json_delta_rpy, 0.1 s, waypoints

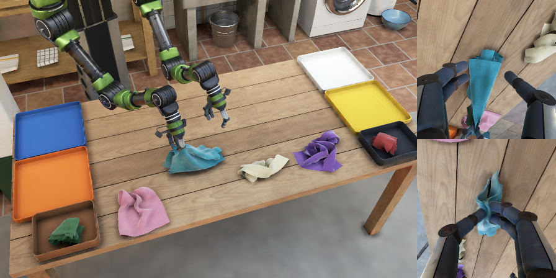R 715 -63 184, 0 0 -100, -100 5 0, 4, tips 0 -9 145, 12 13 147, -12 12 147. L 708 150 198, 2 0 -100, 99 11 2, 59, tips 0 39 145, 12 -38 147, -12 -37 146. Base. Camera 1622 -606 1393, -53 41 -74, 62 79 0

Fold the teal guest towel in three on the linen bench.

{"right": {"position": {"x": -1.4, "y": -11.5, "z": 5.5}, "rotation": {"roll": 0.0, "pitch": 0.1, "yaw": -2.8}, "grip": 0.00, "thumb": {"thumb_x": 0.0, "thumb_y": 7.7, "thumb_z": -2.9}, "index": {"index_x": 0.0, "index_y": -6.9, "index_z": -2.4}, "middle": {"middle_x": 0.0, "middle_y": -7.4, "middle_z": -2.9}}, "left": {"position": {"x": -17.1, "y": 22.9, "z": 0.0}, "rotation": {"roll": -1.2, "pitch": -7.6, "yaw": 9.8}, "grip": 0.48, "thumb": {"thumb_x": 0.0, "thumb_y": 0.3, "thumb_z": -0.3}, "index": {"index_x": 0.0, "index_y": 0.5, "index_z": -0.1}, "middle": {"middle_x": 0.0, "middle_y": 0.0, "middle_z": -0.2}}, "base": {"forward": 0.1, "left": 0.0, "turn_left": 0.0}}
